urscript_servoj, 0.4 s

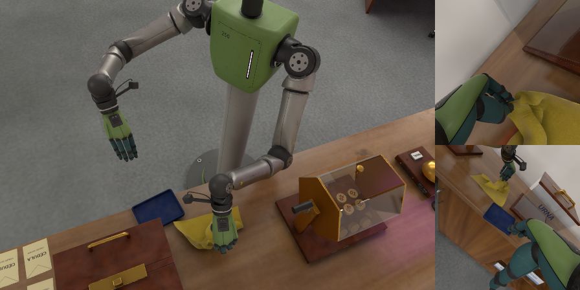R joints 56 36 -44 94 78 -79 -24, 570 -130 170, 1 0 -100, 39 92 0, 96, tips 15 -12 123, 21 106 124, 4 106 125, -13 107 122, -28 104 102. L joints 33 16 -15 90 -10 -94 49, 633 317 64, 3 6 -100, -73 -69 -6, 0, tips 16 -44 122, 22 -55 127, 4 -52 125, -13 -47 121, -27 -49 110. Camera 928 447 1094, -49 -29 -82, -59 81 6
servoj([0.9817, 0.6343, -0.7721, 1.6478, 1.3599, -1.3861, -0.4156]) # right
rq_move(0) # right
set_thumb([0.015, -0.012, 0.123]) # right
set_index([0.021, 0.106, 0.124]) # right
set_middle([0.004, 0.106, 0.125]) # right
set_ring([-0.013, 0.107, 0.122]) # right
set_little([-0.028, 0.104, 0.102]) # right
servoj([0.5688, 0.2850, -0.2531, 1.5683, -0.1794, -1.6350, 0.8554]) # left
rq_move(255) # left
set_thumb([0.016, -0.044, 0.122]) # left
set_index([0.022, -0.055, 0.127]) # left
set_middle([0.004, -0.052, 0.125]) # left
set_ring([-0.013, -0.047, 0.121]) # left
set_little([-0.027, -0.049, 0.110]) # left

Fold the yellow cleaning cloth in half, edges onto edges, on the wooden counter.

servoj([0.5346, 0.3236, -0.2064, 1.5146, -0.0909, -1.5489, 0.7922]) # left
set_thumb([0.021, -0.080, 0.100]) # left
set_index([0.019, -0.028, 0.113]) # left
set_middle([0.005, -0.041, 0.119]) # left
